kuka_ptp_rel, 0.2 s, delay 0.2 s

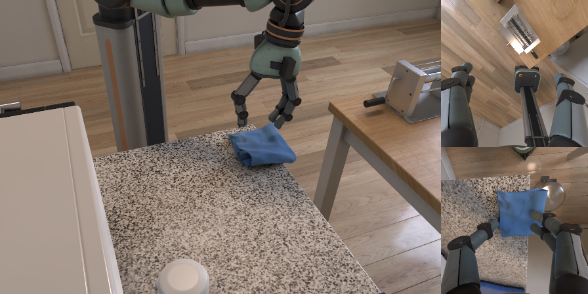R joints 4 15 98 8 -108 -45, 412 -345 64, -11 -12 -99, 70 70 -17, 52, tips 0 -35 146, 12 33 147, -12 34 147. L joints 57 0 58 0 -115 90, 657 237 291, 0 0 -100, 0 -100 0, 126, tips 0 75 145, 12 -74 147, -12 -74 147. Torso joints 920. Camera 580 -924 474, -31 72 -63, 91 41 2

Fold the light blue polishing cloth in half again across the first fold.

R: PTP_REL {A1 4.60, A2 -4.51, A3 -7.56, A4 -10.23, A5 -1.50, A6 -2.10}
R: GRIP(71.1)
L: PTP_REL {A1 -0.04, A2 0.03, A3 0.09, A4 0.03, A5 -0.04, A6 -0.01}
